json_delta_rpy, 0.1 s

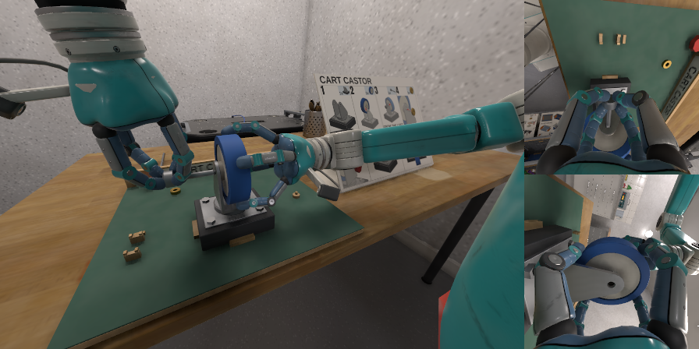R 352 -190 123, 30 95 0, 46 -14 87, 94, tips 0 -55 123, 53 0 123, 0 53 123, -54 0 123. L 383 -101 129, 12 -17 -98, 87 50 2, 14, tips 0 11 122, 12 0 122, 0 -16 123, -15 0 122. Base. Head -41 26. Camera 147 -61 227, 68 -60 -43, -66 -75 0

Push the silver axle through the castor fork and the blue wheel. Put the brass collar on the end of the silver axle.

{"right": {"grip": 0.63}, "left": {"position": {"x": -1.4, "y": -6.2, "z": -0.2}, "grip": 0.00}}
